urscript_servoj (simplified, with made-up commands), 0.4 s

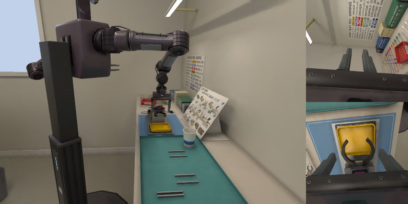R joints 90 55 -115 110 -66 -8 96, 409 -243 1010, 0 1 -100, -73 68 1, 98. L joints -50 33 28 141 -11 3 133, 446 263 1258, 94 -35 1, 1 0 -100, 24. Torso joints 918. Base. Camera -413 -919 1349, 72 65 -26, 67 -74 2
right: servoj([1.5768, 0.9538, -2.0133, 1.9208, -1.1503, -0.1377, 1.6831])
right: rq_move(28)
left: servoj([-0.8674, 0.5841, 0.4866, 2.4620, -0.1871, 0.0458, 2.3157])
left: rq_move(200)
set_torso([0.918])
set_base([0.000, 0.000, 0.0000])

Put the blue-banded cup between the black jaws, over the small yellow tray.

right: servoj([1.5284, 0.9286, -2.0249, 1.8832, -1.1067, -0.1759, 1.6763])
left: servoj([-0.8684, 0.5838, 0.4872, 2.4625, -0.1871, 0.0463, 2.3157])
set_base([0.000, 0.000, 0.0001])
